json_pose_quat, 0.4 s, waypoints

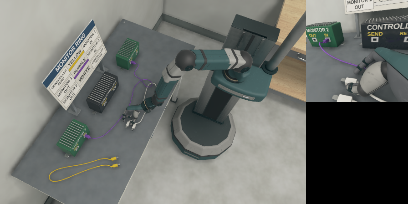R 491 -463 21, 73 -5 -68, -8 -100 -1, 15, tips 15 26 124, 16 69 126, 7 43 74. Base. Camera 996 -118 1454, -43 -16 -89, -42 91 3
{"arm": {"position": [0.491, -0.463, 0.021], "rotation": [0.014, 0.917, -0.038, 0.398], "gripper": 0.015, "thumb": [0.015, 0.026, 0.124], "index": [0.016, 0.069, 0.126], "middle": [0.007, 0.043, 0.074]}, "base": [0.000, 0.000, 0.000]}

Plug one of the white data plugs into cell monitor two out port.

{"arm": {"position": [0.490, -0.463, 0.013], "rotation": [0.017, 0.916, -0.037, 0.398], "gripper": 0.014, "thumb": [0.015, 0.028, 0.124], "index": [0.016, 0.065, 0.126], "middle": [0.007, 0.044, 0.073]}}
